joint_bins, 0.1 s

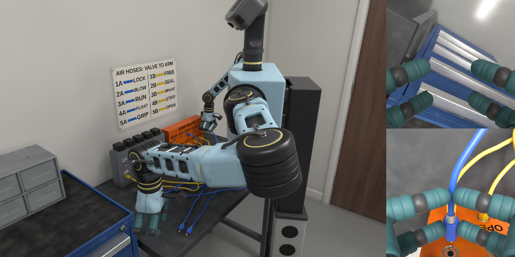R joints 34 105 -80 99 98 -43 -70, 262 -571 921, 2 -1 -100, 47 88 0, 1, tips 19 -7 109, 19 9 109, -19 13 109, -19 -12 108. L joints 75 104 -91 136 81 -76 -57, 294 370 1030, 0 0 -100, -1 100 0, 33, tips 19 25 110, 19 -25 110, -19 -25 110, -19 25 109. Torso joints 831. Base. Camera 84 919 1549, 17 -91 -37, -99 -17 -2

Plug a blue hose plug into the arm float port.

128 128 128 129 127 128 129 0 128 128 128 128 128 128 128 128 128 128 128 128 128 128 128 128 128 128 128 77 128 128 128 128 128 128 128 128 128 128 128 128 128 128 128 128
